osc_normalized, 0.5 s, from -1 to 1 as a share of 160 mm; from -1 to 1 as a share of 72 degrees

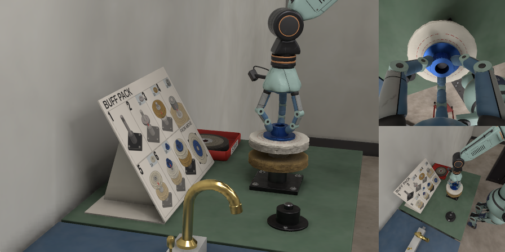R 366 210 156, 1 0 -100, -71 -70 0, 36, tips 0 -26 146, 23 13 146, -23 13 145. Base. Camera -141 1644 580, 45 -85 -27, -88 -47 1

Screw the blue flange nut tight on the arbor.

[0.000, 0.000, -0.002, 0.001, 0.001, 0.072, 0.39, 0.000, -0.164, 0.066, 0.192, 0.110, 0.104, -0.184, 0.112, 0.097, 0.000, 0.000, 0.000]
